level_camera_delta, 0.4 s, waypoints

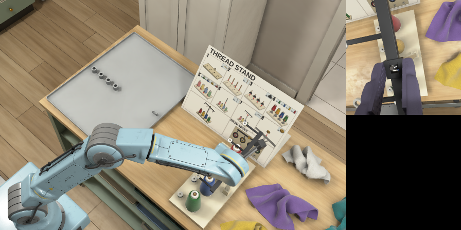R 233 1170 577, 31 82 48, 76 9 -65, 21. Base. Camera 1464, 2 84 54, 100 -2 0

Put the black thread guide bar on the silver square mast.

R503503503500500500479 B500500500
